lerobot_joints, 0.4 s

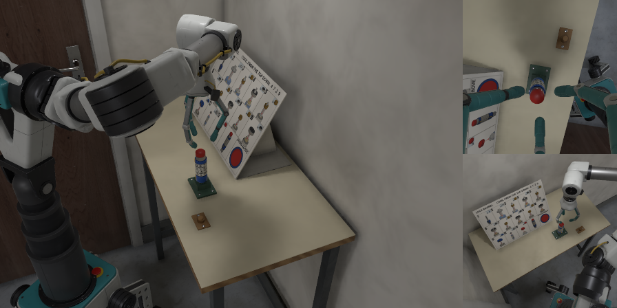R joints 48 127 -39 127 -63 83 66, 255 -426 190, 0 0 -100, -56 83 0, 49, tips 0 -31 200, 27 15 199, -27 15 200. Torso joints 299. Base. Camera -523 -985 875, 68 40 -61, 51 -86 0
{"j1.pos": 47.9, "j2.pos": 127.4, "j3.pos": -38.6, "j4.pos": 127.0, "j5.pos": -62.6, "j6.pos": 83.0, "j7.pos": 66.3, "grip.pos": 28, "thumb_x.pos": 0.0, "thumb_y.pos": -31.4, "thumb_z.pos": 199.5, "index_x.pos": 26.7, "index_y.pos": 15.2, "index_z.pos": 199.4, "middle_x.pos": -26.7, "middle_y.pos": 15.4, "middle_z.pos": 199.8, "t1.pos": 299.4, "forward.pos": 0.0, "left.pos": 0.0, "turn_left.pos": 0.0}

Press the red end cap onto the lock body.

{"j1.pos": 60.1, "j2.pos": 135.4, "j3.pos": -47.0, "j4.pos": 124.1, "j5.pos": -61.0, "j6.pos": 90.2, "j7.pos": 54.4, "grip.pos": 45, "thumb_x.pos": 0.0, "thumb_y.pos": -46.1, "thumb_z.pos": 199.5, "index_x.pos": 40.0, "index_y.pos": 22.9, "index_z.pos": 199.4, "middle_x.pos": -40.3, "middle_y.pos": 23.2, "middle_z.pos": 199.8, "t1.pos": 298.2, "forward.pos": -0.1, "left.pos": -0.1, "turn_left.pos": 0.0}
